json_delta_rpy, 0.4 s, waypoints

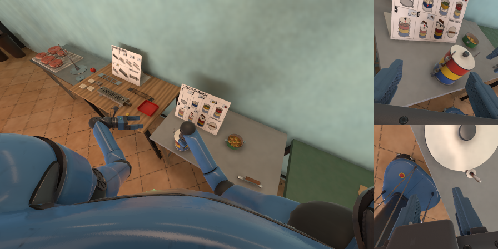R 417 62 1020, 4 7 -100, 83 -56 0, 50. L 508 378 1087, 44 -79 -43, -75 -58 31, 94. Base. Camera 99 10 1757, 54 7 -84, 14 -99 0

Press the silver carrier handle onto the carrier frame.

{"right": {"position": {"x": -41.7, "y": -139.6, "z": -24.8}, "rotation": {"roll": -1.6, "pitch": 1.1, "yaw": 6.7}}, "left": {"position": {"x": 0.2, "y": -0.3, "z": 0.0}, "rotation": {"roll": 0.1, "pitch": 0.0, "yaw": 0.0}}, "base": {"forward": -0.2, "left": 0.1, "turn_left": 0.0}}
